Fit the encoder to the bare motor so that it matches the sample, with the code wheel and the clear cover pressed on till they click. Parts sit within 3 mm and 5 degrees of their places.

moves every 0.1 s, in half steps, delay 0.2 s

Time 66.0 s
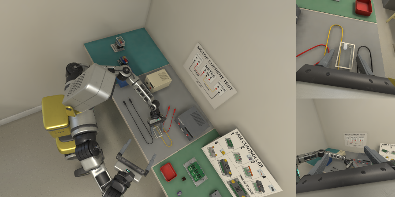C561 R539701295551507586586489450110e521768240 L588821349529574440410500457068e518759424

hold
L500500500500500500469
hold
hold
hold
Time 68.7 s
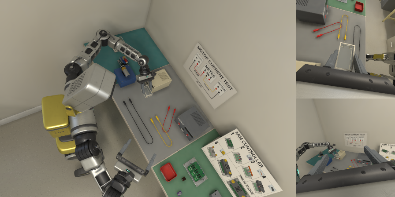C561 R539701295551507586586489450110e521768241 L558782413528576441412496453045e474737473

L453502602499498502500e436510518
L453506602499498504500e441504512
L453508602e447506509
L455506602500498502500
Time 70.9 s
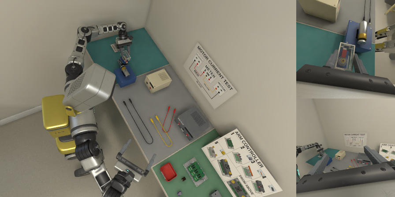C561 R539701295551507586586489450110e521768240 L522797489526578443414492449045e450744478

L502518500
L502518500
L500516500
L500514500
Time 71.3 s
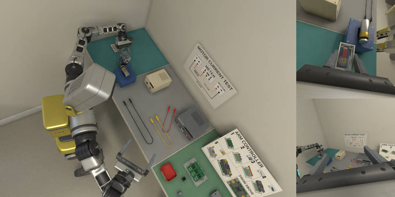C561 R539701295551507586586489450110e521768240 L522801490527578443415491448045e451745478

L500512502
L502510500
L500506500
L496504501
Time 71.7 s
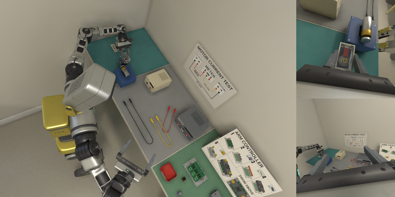C561 R539701295551507586586489450110e521768240 L522804490527578443415491448045e452746478

L493502504500500498500
L492502502500500492500
L492504502501500487500
L495506503501500487500
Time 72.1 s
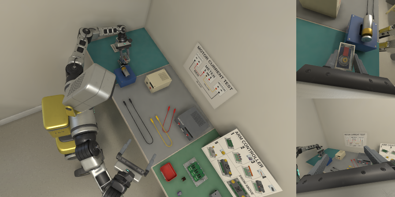C561 R539701295551507586586489450110e521768240 L522804490527577443415492449045e451746478

L497506503500498492500
L500506502
L500504502500500500500
L500502502
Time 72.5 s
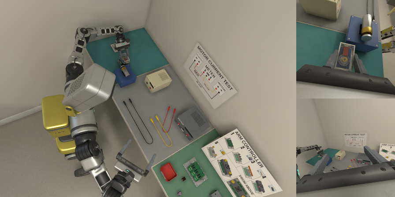C561 R539701295551507586586489450110e521768240 L521805490534574443414500448045e448747478

hold
hold
L500510500
L500518500
L500522500
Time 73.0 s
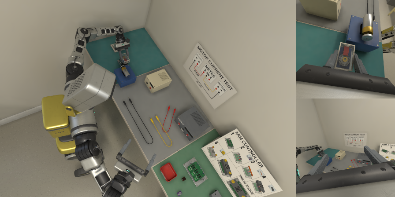C561 R539701295551507586586489450110e521768240 L522806490534574442414499448045e448747478

L500530500e508500500
L501534498
L502538500
hold
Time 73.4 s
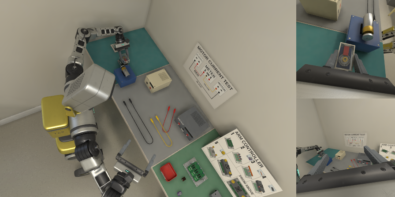C561 R539701295551507586586489450110e521769240 L522807490535574442414500448045e449747478

hold
L500528500
L500516500
L500506502
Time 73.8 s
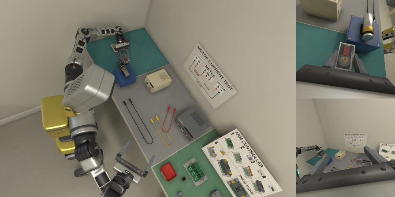C561 R538702294551507586586489450110e521769240 L522807490536573442414501448045e449747478

L500498502
L500494502
L500490502
hold
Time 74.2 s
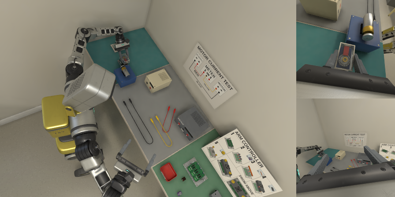C561 R539701295551507586586489450110e521768240 L522807490535574442414500448045e448747478

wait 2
L500494502
L500498502500500502515
L500500502
hold
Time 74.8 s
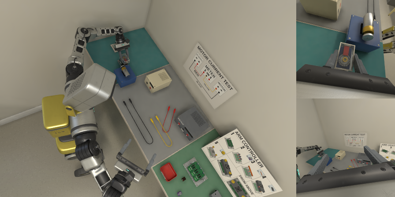C561 R539701295551507586586489450110e521768240 L522807490535574442414500448045e448746478

hold
L500500500
L500488500
L498472500
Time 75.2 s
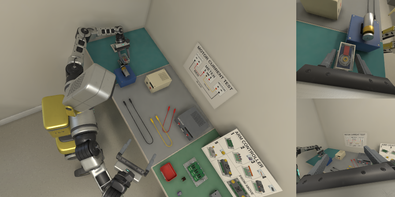C561 R539701295551507586586489450110e521768240 L522807490534574443415499448060e448746478

L494454501
L485442506
L461444516
L439456527
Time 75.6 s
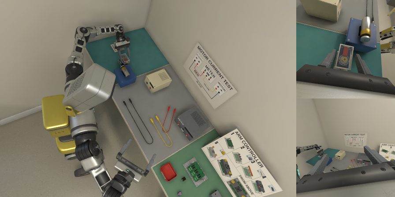C561 R539701295551507586586489450110e521768240 L521801490534574443415499448060e447745478

L435468530
L444478524
L461488516
L476494510
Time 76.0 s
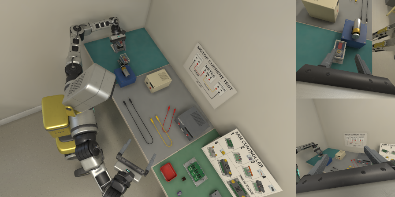C561 R539701295551507586586489450110e521768240 L509791495534574443415500448060e437743478

L489498505
hold
hold
hold
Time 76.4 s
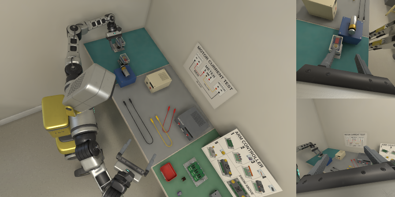C561 R539701295551507586586489450110e521768240 L504789497534574443415499448060e435743477

hold
hold
hold
hold
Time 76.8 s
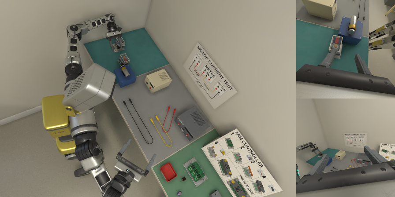C561 R539701295551507586586489450110e521768240 L504789497534574443415499448060e435743477

hold
hold
hold
hold
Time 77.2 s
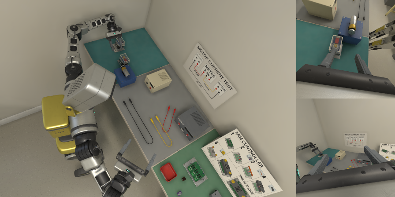C561 R539701295551507586586489450110e521768240 L504789497534574443414499448060e435743477

done
